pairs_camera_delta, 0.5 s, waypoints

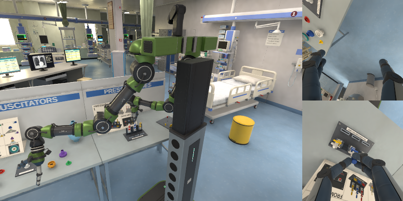R -156 184 1569, -5 95 32, -42 27 -86, 2, tips 0 -10 144, 12 8 146, -12 10 146. L -660 401 888, -47 86 19, 82 50 -28, 126, tips 0 75 145, 12 -73 147, -12 -73 147. Base. Camera 1717, 2 -92 -39

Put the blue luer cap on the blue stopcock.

R: position x=+0 y=+10 z=+2 rotation rx=-2.0 ry=-0.8 rz=+1.8 grip=-2 thumb thumb_x=+0 thumb_y=+3 thumb_z=-1 index index_x=+0 index_y=-1 index_z=-1 middle middle_x=+0 middle_y=-4 middle_z=-2 | L: position x=+0 y=+0 z=+0 rotation rx=+0.0 ry=+0.3 rz=+0.1 index index_x=+0 index_y=+0 index_z=+0 middle middle_x=+0 middle_y=+0 middle_z=+0 | base forward=-1 left=-1 turn_left=+0.0
